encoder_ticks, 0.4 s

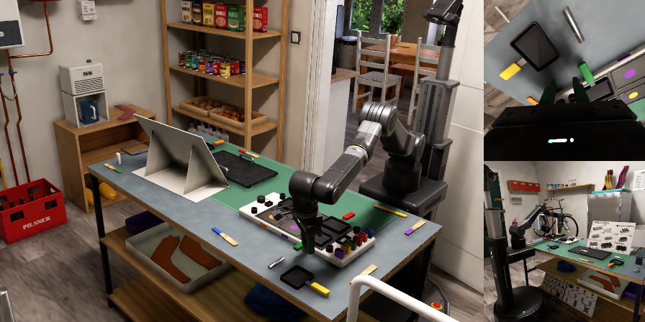R joints -10 67 33 1 89 38, 745 54 78, -18 0 -98, -47 -88 9, 32. Torso joints 445. Base. Camera 1713 745 875, -64 -65 -40, -71 70 1
1940,2814,2428,2064,3065,2479,32,445,0,0,2048

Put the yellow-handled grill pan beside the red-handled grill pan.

1895,2868,2331,2055,3025,3012,40,445,0,0,2048
